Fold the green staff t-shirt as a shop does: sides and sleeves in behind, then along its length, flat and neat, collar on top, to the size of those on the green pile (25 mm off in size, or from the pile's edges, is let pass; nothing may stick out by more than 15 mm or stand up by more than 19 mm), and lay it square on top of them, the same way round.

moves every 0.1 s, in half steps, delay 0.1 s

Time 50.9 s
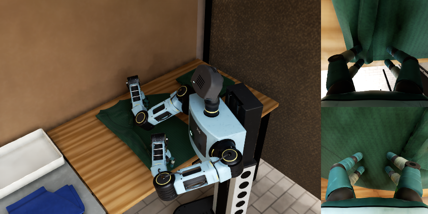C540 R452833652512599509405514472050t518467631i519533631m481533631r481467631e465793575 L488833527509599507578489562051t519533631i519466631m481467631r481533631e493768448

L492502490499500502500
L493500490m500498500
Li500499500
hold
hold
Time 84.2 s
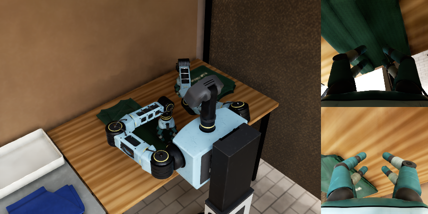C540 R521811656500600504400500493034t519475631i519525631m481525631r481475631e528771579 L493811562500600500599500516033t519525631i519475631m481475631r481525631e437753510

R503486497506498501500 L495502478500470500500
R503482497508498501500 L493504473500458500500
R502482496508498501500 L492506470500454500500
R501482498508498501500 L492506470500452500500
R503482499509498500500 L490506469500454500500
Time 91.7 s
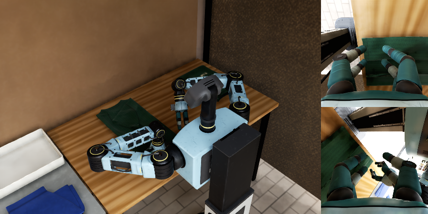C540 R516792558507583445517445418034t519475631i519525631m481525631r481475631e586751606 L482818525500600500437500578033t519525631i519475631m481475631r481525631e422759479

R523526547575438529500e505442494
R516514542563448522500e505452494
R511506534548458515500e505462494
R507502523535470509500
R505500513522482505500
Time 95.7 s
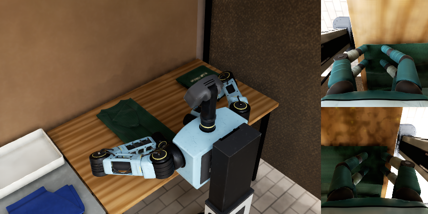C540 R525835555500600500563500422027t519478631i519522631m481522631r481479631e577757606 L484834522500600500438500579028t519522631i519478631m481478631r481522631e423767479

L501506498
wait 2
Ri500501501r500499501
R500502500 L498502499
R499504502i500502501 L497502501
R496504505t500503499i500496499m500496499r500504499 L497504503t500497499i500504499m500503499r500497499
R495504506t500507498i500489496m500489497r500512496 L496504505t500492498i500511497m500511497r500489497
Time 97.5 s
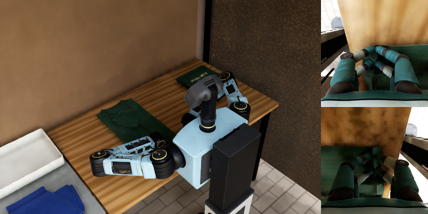C540 R523835557500600499563500422001t519489629i519507627m481509628r481492628e577757606 L482835525501600500438500579000t519509628i519494627m481492628r481508628e423767479

R495502506t500522488i500471480m500469479r500531479e494494499 L496500505t500479489i500529480m500531479r500469479
R495502506t500523487i500470479m500468477r500532477 L495500506t500479488i500529479m500532478r500469478e500496504
Li500530479e499490506
Rm500467477 Li500530478m500532477r500468477
hold
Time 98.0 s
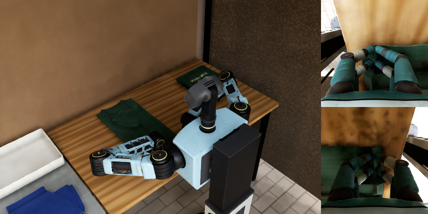C540 R522835558500600499563500422001t519490629i519506627m481508628r481492628e576756606 L481835526500600500438500579000t519508628i519494627m481492628r481508628e422766479

Li500530479m500532478
Li500530478m500532477
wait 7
R498492505 L497492503
R496482509 L492482507
R492474512 L489474510
R492472512i500470478 L489470510
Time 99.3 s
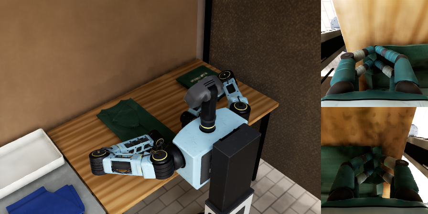C540 R521833560500600499563500422001t519490629i519506627m481508628r481492628e577754606 L480833527501600500438500578000t519508628i519494627m481492628r481507628e422764479

R492470512 L490470508
R492470512 L490470508
R492470512 L489470510
R492472512 L489470510
R490470513 L489472510
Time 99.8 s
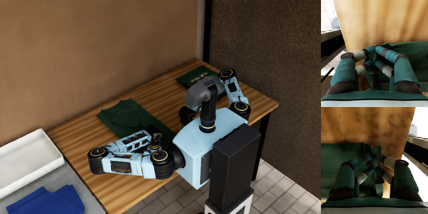C540 R519826563500600500563500422001t519490629i519506627m481508628r481492628e579751606 L477826530500600500438500579000t519508628i519494627m481492628r481507628e421761478

R490470513 L490472508
R492470512 L490472508
R493472510 L490472508
R497480507 L493480506
hold
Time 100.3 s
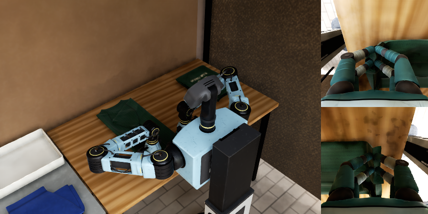C540 R517821565500600500563500422001t519490629i519506627m481508628r481492628e580749606 L475821531500600500438500579000t519508628i519494627m481492628r481507628e421759477

hold
hold
hold
R501500498
hold
R500502500
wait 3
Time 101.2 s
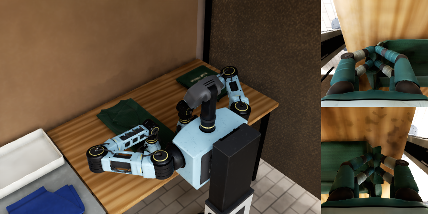C540 R517821566500600500563500422001t519490629i519506627m481508628r481492628e580749606 L475821532500600500438500579000t519508628i519494627m481492628r481507628e421758478

R493484510 L491484509
R484470521502500501500 L484470521502500501500
R476460529 L477460531
R475458531502500501500 L475458532
R475456531 L475458532501500503500
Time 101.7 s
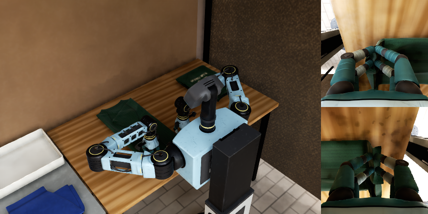C540 R514815570499600500563501422001t519490629i519506627m481508628r481492628e580746606 L471815536500600501438500579000t519508628i519494627m481492628r481507628e421756478

R475456531502500501500 L475456531
R475456532 L475456531
R476458533504500502500e493480497 L475456531504500502500
R475458532e493478497 L475458532
R475458531 L475458531
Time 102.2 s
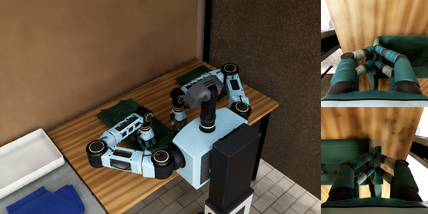C540 R508806577499600501563502422001t519490629i519506627m481508628r481492628e579742605 L466806543499600502438498579000t519508628i519494627m481492628r481507628e422752480

R475456531501500503500 L475456532
R475456531r500533476 L476456533501500503500
R476456533503500503500 L475456532
R476458533 L477458531503500503500m500532477
R475456532 L475458531
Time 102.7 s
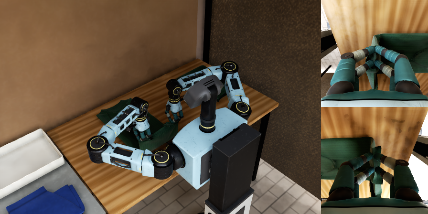C540 R503797584497600502563503422001t519490629i519506627m481508628r481492628e577739605 L460797550498600502438497579000t519508628i519494627m481493627r481508628e423749483

R475456532 L475458532t500479488
R475456531502500501500 L475456532
R475458531 L475456531502500501500
R475458531504500502500 L475456531504500502500i500531478
R476460529 L476460529r500467476
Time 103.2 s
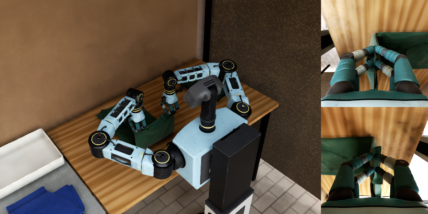C540 R497788591497600503563504422001t519490629i519506627m481508628r481492628e573736604 L455788557498600503438496579000t519507628i519494627m481493628r481508629e424745487

R485470519 L484472521
L493484510t499479487m500531477r500467475
R499494502
hold
hold
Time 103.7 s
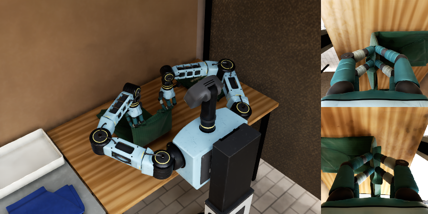C540 R495784594497600504563505422001t519490629i519506627m481508628r481492628e572735603 L452784560497600504438495579000t519508628i519494628m481493628r481507629e425744488

hold
hold
Li500532477 B502500500
B508500500
B519500500
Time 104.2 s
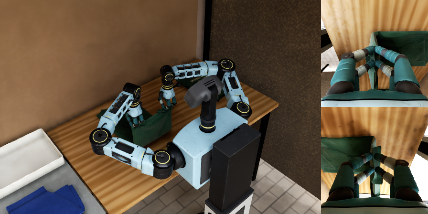C540 R495784594497600504563505422001t519490629i519506627m481508628r481492628e571735604 L452784561497600505438494578000t518507627i519493628m481495627r481508629e424744489

Li500532476 B530500500
Lr500466474 B539500500
B546500500
B550500500
B550499500
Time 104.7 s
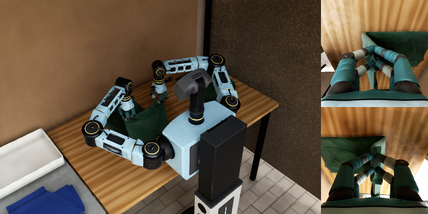C540 R479785613497600504563505422000t519490629i519506627m481508628r481492628e558735620 L436785580497600504438495578000t518506627i519493629m481495627r481508629e411744506

B548499500
B544500500
B537500500
B527500500
R504496495 B516500500
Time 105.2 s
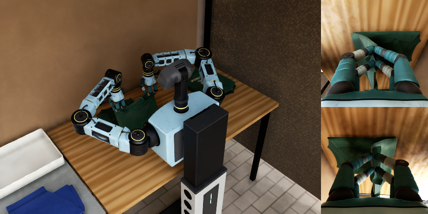C540 R467785628497600504563505422000t519490629i519506627m481508628r481492628e545735637 L425785594497600504438495578000t518506627i519493629m481495627r481508629e398743522

hold
hold
hold
hold
hold
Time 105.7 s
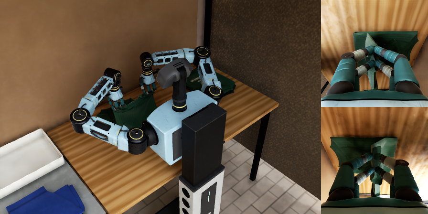C540 R467784628497600504563505422000t519490629i519506627m481508628r481492628e544735638 L425784594497600504438495578000t518506627i519493629m481495627r481508629e397744523

hold
hold
hold
hold
hold
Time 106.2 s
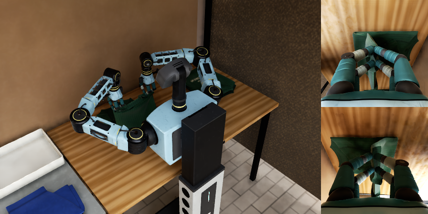C540 R467784629497600504563505422000t519490629i519506627m481508628r481492628e544735638 L425784595497600504438495578000t518506627i519493629m481495627r481508629e397744523

hold
hold
hold
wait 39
R493510510502500501500 L493510510502500501500
R485522519504500502500 L485522519504500502500
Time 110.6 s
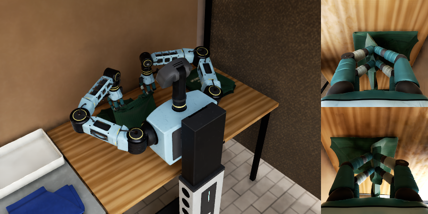C540 R467784629497600504563505422000t519490629i519506627m481508628r481492628e544735638 L424784595497600504438495578000t518506627i519493629m481495627r481508629e397744523

R477532527503500503500 L476532529503500503500
R475534531505500504500 L475534531505500504500
R475534531 L475534531505500504500
R477532531505500504500 L478534530505500504500
R476534529505500504500 L475532531505500504500
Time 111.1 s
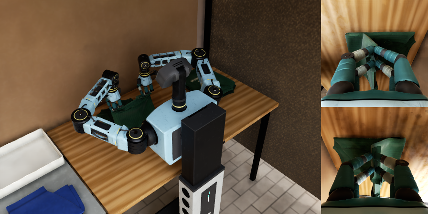C540 R461792636495600506563508422000t519490629i519506627m481508628r481492628e540739638 L419792602495600506438492578000t518506627i519493629m481495627r481508629e398747526

R475534531506500505500 L475532531505500504500
R475534531 L475534531506500505500
R475534531505502504500 L476534529
R476532529505502504500 L478534530507500503500
R478534530506500505500 L478534530505500504500
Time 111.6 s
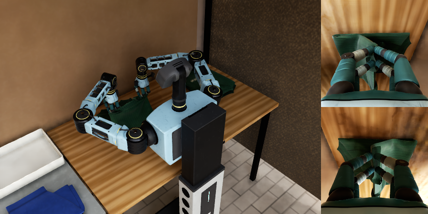C540 R456799642493599509562512422000t519490629i519506627m481508628r481492628e536742638 L414799608493599509438488578000t518506627i519493629m481495627r481508629e399750529

R477534531506500505500 L477534531506500505500
R477536531 L477534531
R477534531505500504500 L477536531505500504500
R476534529505500504500 L475536531505500504500
R476534529506500505500 L475534531506500505500
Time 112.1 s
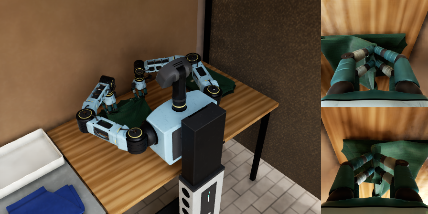C540 R450807650490599512562516423000t519489629i519506627m481508628r481492628e532746637 L408807616490599512439484577000t518506627i519493629m481495627r481508629e401753533

R475534531 L477534531
R475536531505500504500 L478536530507500503500
R477536531505500504500 L477536531
R478536530506500505500 L477536531506500505500
R478536530506500505500 L477536531
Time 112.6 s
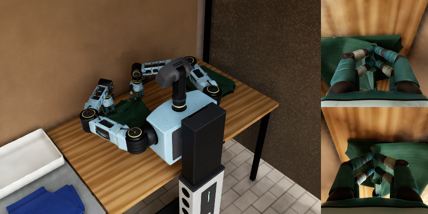C540 R445814656488598515561519423000t519489629i519506627m481508628r481492628e527751636 L403814622488598515439481577000t518506627i519493629m481495627r481508629e404757538

R476536529 L479534532506500505500
R475536531505500504500 L478536530
R475536531506500505500 L477536531505500504500
R475536531 L477536531505500504500
R476536529506500505500i500470479 L477536531506500505500
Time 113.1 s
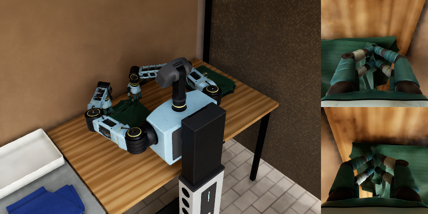C540 R440822663486597518561523424000t519489629i519506627m481508628r481492628e520756633 L398822630486597518439478576000t518506627i519493629m481495627r481508629e410761544

R479534528 L481534529506500505500t501481489
R486524518 L487524520
hold
hold
hold
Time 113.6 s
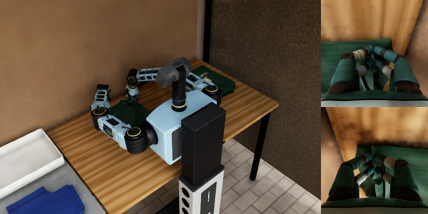C540 R436828668484597520560525424000t519489629i519506627m481508628r481492628e515759630 L394828635484597520440474576000t518506627i519493629m481495627r481508629e414763548

R503498499502500501500
hold
R500502500 L499502497500500500500
R500506500498500499500 L498506499498500499500
R498510499496500498500 L498508499497500497500
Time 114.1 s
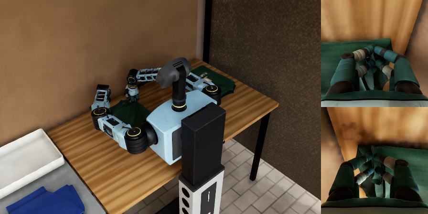C540 R436828668484597520561526425000t519489629i519506627m481508628r481492628e515760630 L394828635484597520440474576000t518506627i519493629m481495627r481508629e414764548

R499510502497500497500 L499508502497500497500
R499506502497500497500t500521488i500473482m500471480r500530480 L499506502496500498500t500485492i500527482m500524484r500472481
R498502504t500519490i500476485m500473483r500527483 L497504501t500488495i500522487m500519489r500477486
R498500504t500517491i500478487m500476485r500525485 L497500501t500490496i500520489m500517491r500479488
R497500503502500501500t500509497i500490496m500487494r500513494 L497500503502500501500t501498499i500509495m500507497r500489494
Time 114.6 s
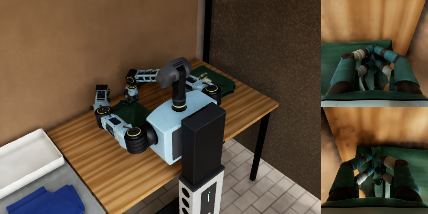C540 R435830669486597518561523424001t519489629i519506627m481508628r481492629e511761627 L393830635486597518439477576000t518506627i519492629m481495627r481508630e418764552

R497500503t500496501i500507503m500505501r500495501 L498498504t501510503i500494501m500491503r500505501
R497498503t500492502i500513504m500511503r500489503 L497498503t500513504i500489502m500486504r500511502
R498498504501500503500t499486502i500519504m500517503r500484503 L499498502502500501500t500518504i500483502m500480504r500515502
Ri500518503m500515502r500486502 L500498500t500511501i500487501m500485502r500513501
R503496499503500503500t500494500i500516501m500509500r500492500 L501496498501500503500t500506500m500489501r500508500
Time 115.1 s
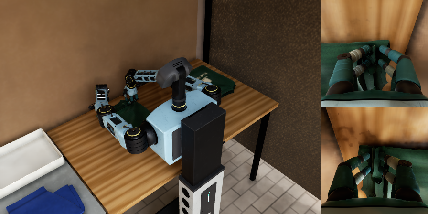C540 R434830670485597518561524424027t518478631i519521631m481521631r481479631e510762626 L392830637486597519439476576027t519523632i519479631m481479631r481521632e420765553

R502494496i500511500m500503500 L502494496503500503500i500497500m500493500
R503488497504500502500i500508500 L502488496t500501500i500498500m500494500
R502482496504500502500t500499500i500501500 L502482495504500502500
R503474497504500502500i500496500m500501500r500499500 L502474495504500502500t500501500m500496500r500501500
R503470497503500503500i500494500 L502470495504500502500t500501500i500499500m500501500
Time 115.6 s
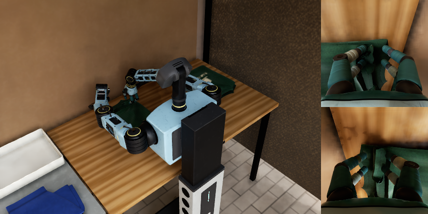C540 R434828670484596521560526425038t519476631i519530631m481524631r481476631e512760627 L392828637484597520440474575033t519524631i519476631m481472631r481524631e417763551

R506466496t500499500 L505466494t500501500i500499500r500501500
R509466491496500498500t500499500m500501500r500499500 L507466490496500498500t500501500i500499500r500501500
R514462482494500495500t500498500i500500499m500501500r500498500 L513462482494500495500t500501500i500498500r500502500
R520458474491500491500m500501500 L519458473492500494500t500501500
R528454467491500491500i500501500m500502500 L526454466491500491500t500502500m500499500
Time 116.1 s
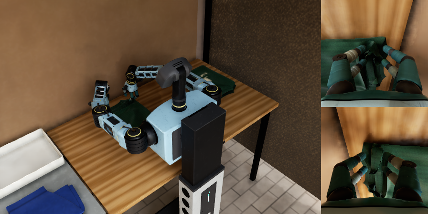C540 R435820668485597519561524424036t519474631i519526631m481526631r481474631e515756630 L394820635485597519439476576036t519526631i519474631m481473631r481526631e414760548

R534450458491500491500t500499500 L534450458491500491500i500499500
R531456461492500494500 L531456461492500494500t500501500
hold
R509488489 L508488486
hold
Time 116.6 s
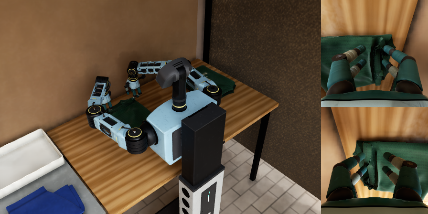C540 R440813662489598514561518423038t519473631i519527631m481527631r481473631e520751633 L399813629488598514439481577038t519527631i519473631m481473631r481527631e409756544

L501498498499500497500
hold
L503498497
hold
hold
R503498497
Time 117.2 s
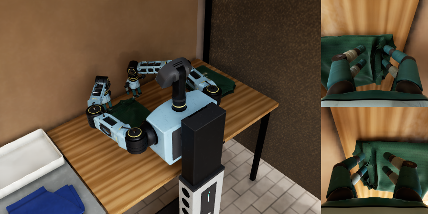C540 R440813662489598514561518423038t519473631i519527631m481527631r481473631e520751633 L399813629489598514438482577038t519527631i519473631m481473631r481527631e409756544

L502500496
hold
hold
hold
R525498469 L526500470m500501500
R547500440502500501500t500501500i500498500m500498500r500501500e559482524 L550500441501500503500t500499500i500501500r500498500
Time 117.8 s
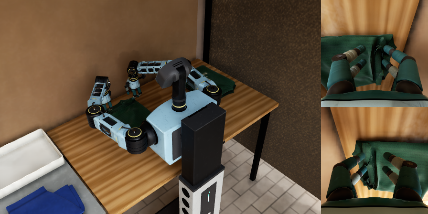C540 R442813660489598514561518423038t519473631i519527631m481527631r481473631e521751634 L401813627489598514438482577038t519527631i519473631m481473631r481527631e409756543

R564502417i500499500m500499500 L568502421r500499500
R568504412501500503500i500498500m500498500 L572502414504500502500
R566506416501500503500i500499500m500499500 L569506419t500499500m500501500
R561510422t500501500i500498500m500498500r500501500 L565510424502500501500i500501500r500499500
R557512427500500500500i500500499m500499500 L560512430m500501500e480500461
